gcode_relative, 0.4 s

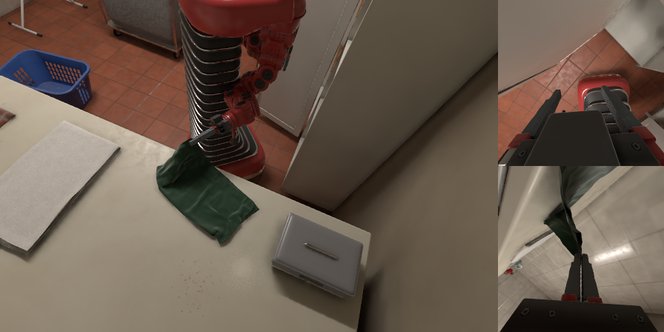R -344 -496 1019, -95 -32 0, 24 -71 66, 2. L 407 169 697, 0 0 -100, 0 -100 0, 80. Camera -451 -1032 1750, 29 45 -84, 92 -38 12

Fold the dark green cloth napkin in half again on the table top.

T1 G91 G1 X15.6 Y-36.1 Z19.6 A15.5 B3.1 C3.3 S0.0
